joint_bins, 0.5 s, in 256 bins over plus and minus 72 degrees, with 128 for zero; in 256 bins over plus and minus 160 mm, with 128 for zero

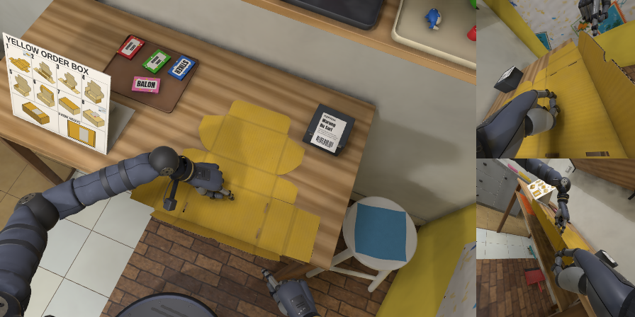R joints -34 61 1 132 65 -32 -21, 346 -226 819, 18 19 -97, 66 71 26, 0, tips 32 78 94, 29 110 122, 6 40 64, -10 38 58, -22 38 55. L joints 42 29 -52 93 64 -62 -24, 526 47 808, 2 -4 -100, -37 93 -4, 0, tips 32 -78 95, 30 -110 121, 5 -41 64, -10 -37 58, -22 -37 55. Torso joints 677. Base. Camera 223 -83 1812, 40 9 -91, 38 -92 8

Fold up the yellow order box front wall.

171 134 104 104 172 113 88 0 128 128 128 128 128 128 128 128 128 128 128 128 128 128 128 128 128 128 128 128 128 128 0 128 128 128 127 128 128 128 128 128 128 128 128 128 128 128 128 128 128 128
